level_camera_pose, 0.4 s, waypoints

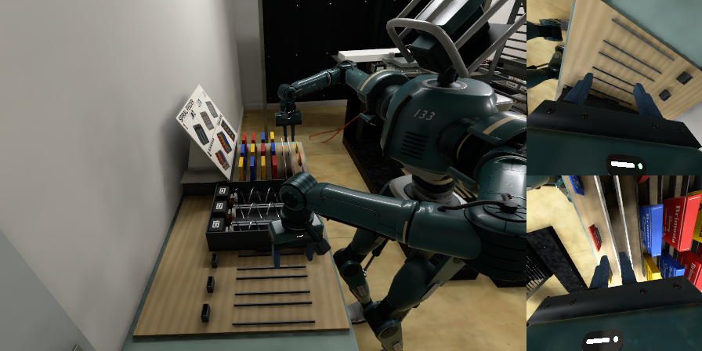R 91 545 1125, 5 100 0, -100 5 1, 19. L 45 529 440, -4 100 5, -96 -3 -26, 72. Base. Camera 678, -3 55 84, 100 5 0
R523636531505600500400505501019 L511632360496600505404497474072 B500500500

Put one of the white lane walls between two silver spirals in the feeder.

R523649531505600500400505499019 L511632360496600505403497474072
